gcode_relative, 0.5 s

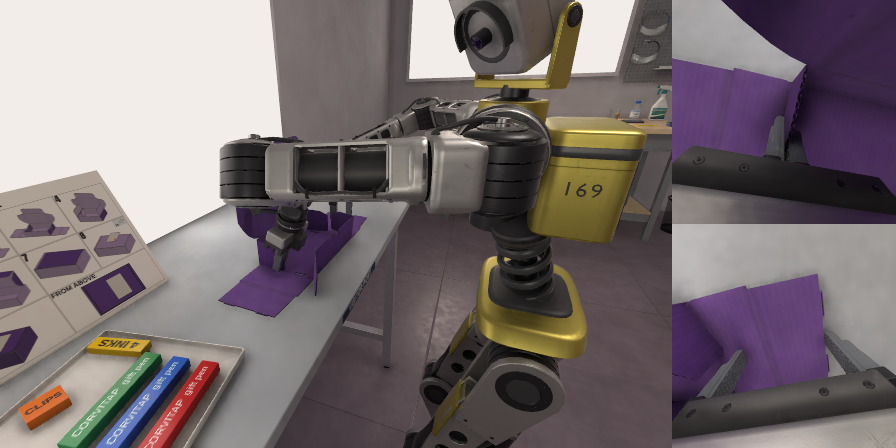R 483 -282 17, 0 5 -100, 1 -100 -5, 109. L 501 58 17, 35 1 -94, 1 -100 0, 3. Base. Camera 50 643 438, 41 -82 -40, -90 -43 -3

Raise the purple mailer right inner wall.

T1 G91 G1 X-0.4 Y9.4 Z3.7 A4.9 B0.1 C-0.1 S109.3
T2 G91 G1 X0.0 Y0.0 Z0.0 A0.0 B0.0 C0.0 S0.0
